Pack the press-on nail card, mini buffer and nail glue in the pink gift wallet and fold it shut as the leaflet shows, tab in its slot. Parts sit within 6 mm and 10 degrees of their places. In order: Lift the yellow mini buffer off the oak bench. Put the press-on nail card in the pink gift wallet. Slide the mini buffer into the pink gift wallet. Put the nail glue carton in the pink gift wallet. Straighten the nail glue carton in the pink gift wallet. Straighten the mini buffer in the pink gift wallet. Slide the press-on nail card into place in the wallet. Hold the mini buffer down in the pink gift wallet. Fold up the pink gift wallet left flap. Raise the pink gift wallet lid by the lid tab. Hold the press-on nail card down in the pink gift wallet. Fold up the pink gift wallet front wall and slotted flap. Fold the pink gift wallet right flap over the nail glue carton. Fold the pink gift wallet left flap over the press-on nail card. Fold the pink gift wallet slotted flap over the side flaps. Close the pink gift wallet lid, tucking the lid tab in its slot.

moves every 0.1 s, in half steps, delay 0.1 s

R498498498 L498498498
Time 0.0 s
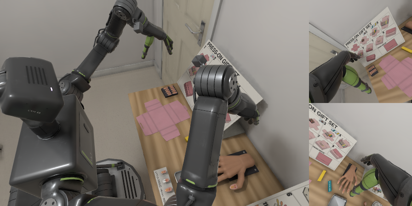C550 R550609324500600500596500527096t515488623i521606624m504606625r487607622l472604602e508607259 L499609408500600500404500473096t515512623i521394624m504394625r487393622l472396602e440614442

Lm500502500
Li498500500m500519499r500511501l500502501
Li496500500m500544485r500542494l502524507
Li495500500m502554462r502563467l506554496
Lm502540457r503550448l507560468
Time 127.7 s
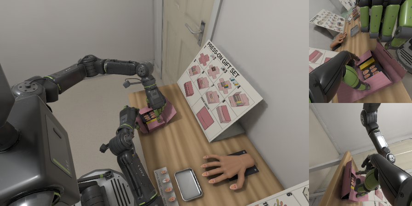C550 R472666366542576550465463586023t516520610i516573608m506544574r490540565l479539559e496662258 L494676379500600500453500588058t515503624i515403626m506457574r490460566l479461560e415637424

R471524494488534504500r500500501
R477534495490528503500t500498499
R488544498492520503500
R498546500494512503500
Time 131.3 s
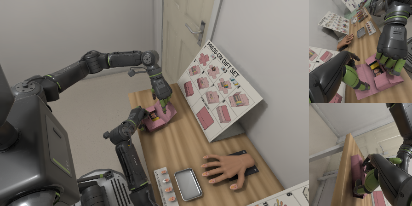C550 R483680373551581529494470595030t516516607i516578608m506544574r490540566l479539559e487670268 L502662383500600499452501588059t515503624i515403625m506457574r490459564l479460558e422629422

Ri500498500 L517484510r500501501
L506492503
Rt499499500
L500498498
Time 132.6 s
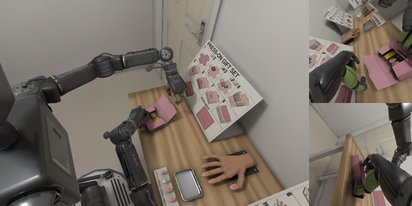C550 R483681373551581529494470595030t516516607i516578608m506544574r490540566l479539559e487670268 L519667393500600499452501588028t516483613i516424611m506456574r490460566l479460559e437628412

L495542497t500502495m500500501r500500501
L497530496t500501498
L498514498
hold
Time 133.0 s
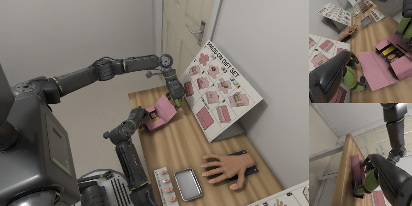C550 R483681373551581529494470595030t516516607i516578608m506544574r490540566l479539559e487670268 L519675393500600499452501588030t516484607i516422608m506456574r490460566l479460559e436632411

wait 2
R495504497
R491504495i500498499
R489502495
R487502496
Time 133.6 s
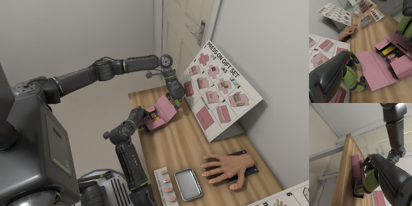C550 R482681373551581529494470595030t516516607i516578608m506544574r490540566l479539559e487671268 L519675393500600499452501588030t516484607i516422608m506456574r490460566l479460559e436633411

R491502495
Ri500499501e506496501
Le500494502
hold
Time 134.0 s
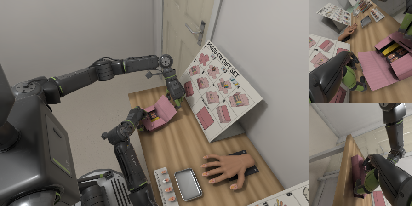C550 R481680372551581529494470595029t516516607i516577606m506544574r490540566l479539559e487671269 L519675393500600499452501588030t516484607i516422608m506456574r490460566l479460559e436633411

hold
Ri500500502 L502470500t499504504i499495507
L504440499t500508512i499486517
L497428496t500517516i500485516
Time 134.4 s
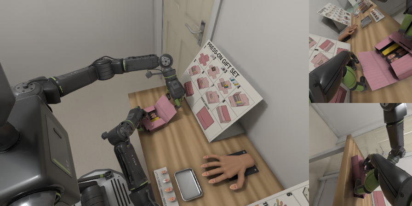C550 R481680372551581529494470595029t515516607i516577607m506544574r490540566l479539559e488670269 L519673393500600499452501588031t515485608i516421610m506456574r490460566l479460559e436631412

Ri500501501 L487436492498500500500
L465450481495500497500t502510505i500495502
L445470469491500495500t501503501
Ri500501501 L435494465487500494500t500502501e435522543
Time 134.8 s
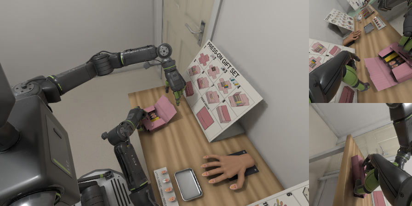C550 R481680372551581529494470595029t515516607i516577608m506544574r490540566l479539559e488670269 L516659391502600498452503588056t516502624i515404626m506456574r490460566l479460559e434627415

L437512464487500494500t498501500
L445526467487500494500
L455532470485500494500
L462536475487500494500
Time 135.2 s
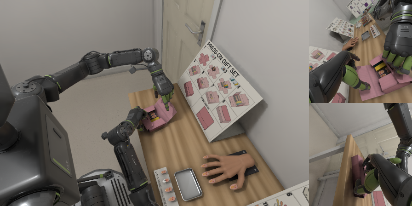C550 R481680372551581529494470595029t515516607i516577608m506544574r490540566l479539559e488670268 L503661383507599489452513587059t515503624i515403626m506456574r490460566l479460559e419633423

L469540482489500495500
L478536489492500497500
Ri500501501 L487528494
L494522497498500498500
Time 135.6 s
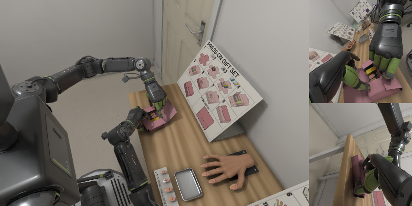C550 R481680372551581529494470595029t515516607i516577608m506544574r490540566l479539559e488670268 L496670379511598481453522585059t515503624i515403626m506456574r490460566l479460559e411640424

Ri500502501 L500518498
L498508502
L497500505
L495498507
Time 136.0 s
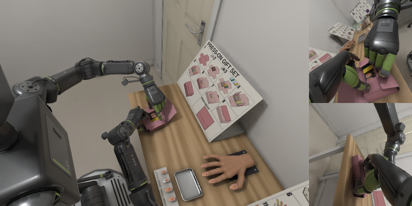C550 R481680372551581529494470595029t515516607i516578608m506544574r490540566l479539559e488670268 L496673379512597480453523585058t515502624i515403626m506456574r490460566l479460559e409642424

L495498507
L495500507
L495500505t499502500
Ri500501501 L496500503t500503500
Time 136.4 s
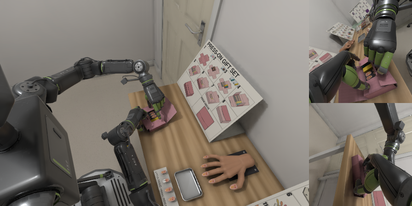C550 R481680372551581529494470595030t515516607i516578608m506544574r490540566l479539559e488670268 L495673380512597480453523585058t515502625i515403626m506456574r490460566l479460559e408641425

hold
hold
hold
Ri500500501
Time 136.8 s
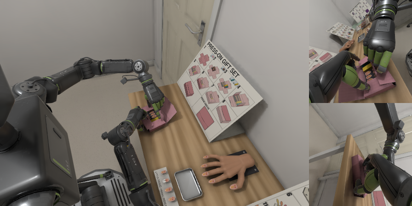C550 R481680372551581529494470595030t516516607i516578608m506544574r490540566l479539559e488670268 L494673381511597480453523585059t515504625i515403626m506456574r490460566l479460559e408641425

hold
Lt500501499
hold
L498502498
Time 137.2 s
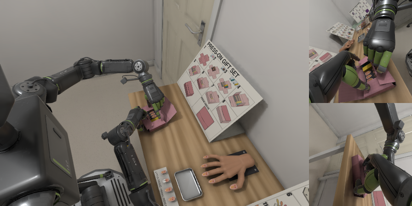C550 R481680372551581529494470595030t516516607i516578608m506544574r490540566l479539559e488670268 L494673381511597480453523585060t515504624i515403626m506456574r490460566l479460559e408641425

L498504498
L498504498t501500500
hold
L498502500
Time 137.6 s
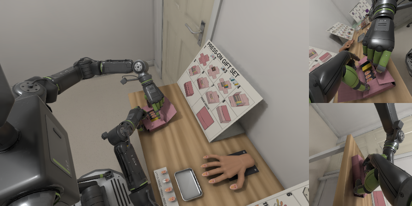C550 R481680372551581529494470595030t516516607i516578608m506544574r490540566l479539559e488670269 L494674381512597480453523585060t514504624i515403626m506456574r490460566l479460559e407642425

L498500502t502500501
hold
hold
Lt502500500
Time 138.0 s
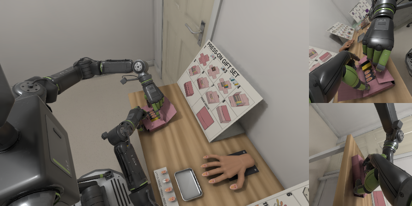C550 R481680372551581529494470595030t516516607i516578608m506544574r490540566l479539559e488670269 L494674382511597480453523585059t515504625i515403626m506456574r490460566l479460559e407642425

hold
hold
Ri500499500 L499496496
L499490494
L501480494
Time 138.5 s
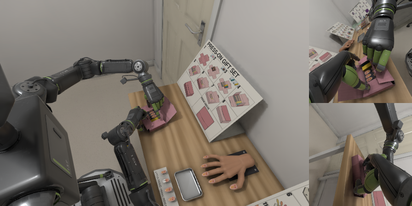C550 R481680372551581529494470595030t516516607i516578608m506544574r490540566l479539559e488670269 L494673381511597480453523585059t515503625i515403626m506456574r490460566l479460559e407641425

L503474495500500502500
L512464496506500503500
L522458499513500506500t499500500
L533454504515500508500e551458491
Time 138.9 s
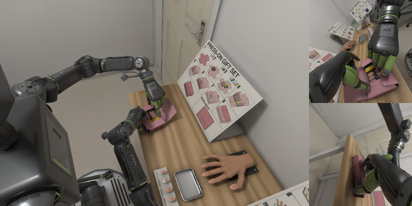C550 R481680372551581529494470595029t516516607i516578607m506544574r490540566l479539559e488670269 L496667381510598484453519586059t516504625i515403626m506456574r490460566l479460559e410639425

L540458511517500510500
L542462514519500509500
L541470517517500508500
L528480512511500505500
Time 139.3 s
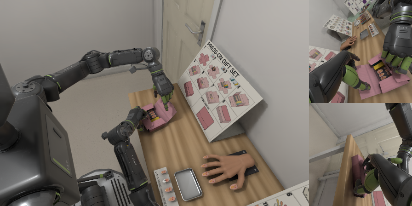C550 R481680372551581529494470595029t516516607i516578607m506544574r490540566l479539559e488670269 L504659385502600496452504588059t515504625i515403626m506456574r490460566l479460559e422630422

L513490504
L504494499502500500500
L500496498502500500500
hold
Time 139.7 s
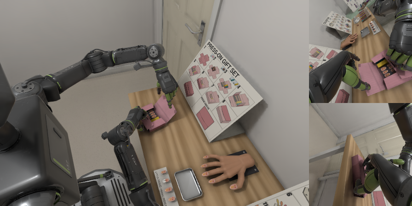C550 R481680372551581529494470595029t516516607i516578607m506544574r490540566l479539559e488670269 L507658386500600500452501588059t515504625i515403626m506456574r490460566l479460559e427627419

Ri500499501
L504500499t499495500i500505500
L528514514t500490496i500511494
L550530529t500489492i500510493
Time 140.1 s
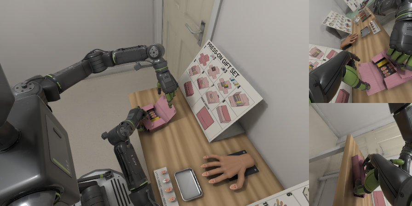C550 R481680372551581529494470595029t516516607i516578608m506544574r490540566l479539559e488670269 L510659388501600500452500588050t515498624i515410625m506456574r490460566l479460559e429627418

L552540529t500489486i501512483
L541542523t501488489i501508492
L522546511t500487499i501513496m500500498r500500498l500500499
L500548500t500498495i500501496m499500500r500500499l500501500
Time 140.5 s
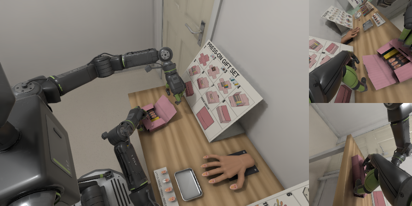C550 R481680372551581529494470595029t516516607i516578608m506544574r490540566l479539559e488670269 L519667393500600499452501588030t516484611i516422612m506456574r490460566l479460559e436628412

L485540492t500493493i501507493m500500499
L476524487t502486490i503512491m500500497r500500498l500500498e476514517
L472506484t500503498i500496499m500500501r500500501l500500501
L469492482t500509501i499490502m500500502l500500501
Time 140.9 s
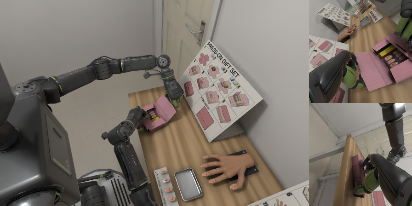C550 R481680372551581529494470595029t516516607i516578608m506544574r490540566l479539559e488670269 L515675392500600500452500588013t517472605i518434604m506456572r490460564l479461558e433633414

L469482482i497486503
L469474482i499492502
L467474480i499496501
L467480480i500499500
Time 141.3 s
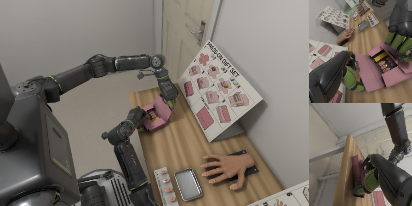C550 R481680372551581529494470595029t516516607i516578608m506544574r490540566l479539559e488670269 L509671388501600500452500588032t516484607i515418608m506456574r490460566l479461559e427633418

L465486483i501503499
L463488483i501504499
L463492483
L465496483
